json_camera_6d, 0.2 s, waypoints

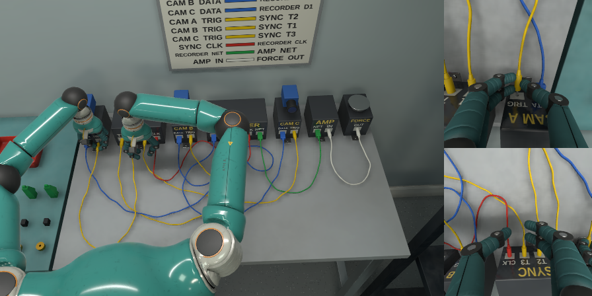R -254 16 1279, 3 58 81, -100 4 0, 21, tips 0 -20 145, 12 19 147, -12 18 146. L -427 -11 1353, 2 57 82, -100 6 -1, 6, tips 0 11 145, 12 -11 146, -12 -12 146. Base. Camera 1913, -3 -58 -81
{"right": {"position": [-0.254, 0.016, 1.279], "rotation": [0.031, 0.814, -0.580, -0.999, 0.041, 0.004], "gripper": 0.021, "thumb": [0.000, -0.020, 0.145], "index": [0.012, 0.019, 0.147], "middle": [-0.012, 0.018, 0.146]}, "left": {"position": [-0.427, -0.011, 1.353], "rotation": [0.056, 0.823, -0.565, -0.998, 0.059, -0.013], "gripper": 0.006, "thumb": [0.000, 0.011, 0.145], "index": [0.012, -0.011, 0.146], "middle": [-0.012, -0.012, 0.146]}, "base": [0.000, 0.000, 0.000]}

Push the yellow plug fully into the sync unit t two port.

{"right": {"position": [-0.254, 0.016, 1.279], "rotation": [0.031, 0.814, -0.580, -0.999, 0.041, 0.004], "gripper": 0.021, "thumb": [0.000, -0.020, 0.146], "index": [0.012, 0.018, 0.146], "middle": [-0.012, 0.019, 0.146]}, "left": {"position": [-0.427, -0.012, 1.354], "rotation": [0.056, 0.833, -0.551, -0.998, 0.061, -0.011], "gripper": 0.000, "thumb": [0.000, 0.002, 0.141], "index": [0.012, -0.002, 0.142], "middle": [-0.012, -0.005, 0.144]}, "base": [0.000, 0.000, 0.000]}
